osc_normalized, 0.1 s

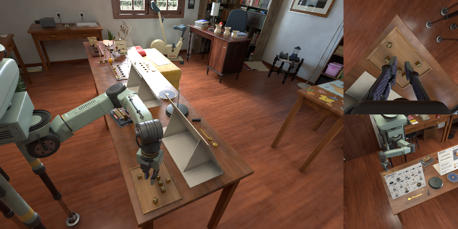R 593 -279 111, -1 0 -100, -71 70 1, 20. Base. Camera 457 -680 746, 37 71 -60, 90 -42 6

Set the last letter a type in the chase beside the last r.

[-0.005, -0.080, -0.003, -0.001, -0.003, -0.095, 0.67, 0.000, 0.000, 0.000]
